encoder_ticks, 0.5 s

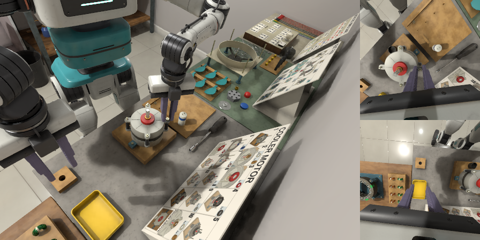R joints 103 47 -96 84 98 -94 30, 522 -287 200, 0 0 -100, -13 99 0, 39. L joints 86 19 -85 87 86 -93 45, 480 51 123, 0 0 -100, 39 92 0, 16. Torso joints 368. Base. Camera 815 -254 654, -43 48 -76, 62 77 13
3217,2580,959,3007,3167,975,2389,39,3027,2260,1077,3037,3027,987,2565,16,368,0,0,2048

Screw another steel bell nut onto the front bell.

3215,2580,958,3008,3166,977,2389,39,3012,2258,1096,3033,3012,978,3314,16,370,0,0,2048
